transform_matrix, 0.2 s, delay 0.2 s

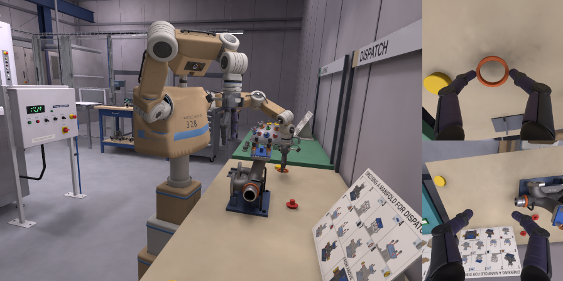R 376 -319 353, -1 0 -100, 0 100 0, 73, tips 0 -45 146, 0 44 147. L 478 394 50, 1 -3 -100, -1 -100 3, 61, tips 0 39 146, 0 -39 147. Base. Camera 640 -1095 523, -38 90 -22, 92 40 4
right matrix: -1.000 -0.001 -0.005 0.376 -0.001 1.000 0.000 -0.319 0.005 0.000 -1.000 0.353; gripper: 0.073; thumb: 0.000 -0.045 0.146; index: 0.000 0.044 0.147
left matrix: 1.000 -0.006 0.007 0.478 -0.005 -0.999 -0.033 0.394 0.007 0.033 -0.999 0.050; gripper: 0.061; thumb: 0.000 0.039 0.146; index: 0.000 -0.039 0.147
base: 0.000 0.000 0.000

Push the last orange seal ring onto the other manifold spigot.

right matrix: -1.000 -0.001 -0.006 0.376 -0.001 1.000 0.002 -0.319 0.006 0.002 -1.000 0.353; thumb: 0.000 -0.046 0.146
left matrix: 0.993 -0.106 0.056 0.481 -0.077 -0.922 -0.379 0.342 0.092 0.372 -0.924 0.081; gripper: 0.059; thumb: 0.000 0.038 0.146; index: 0.000 -0.037 0.147
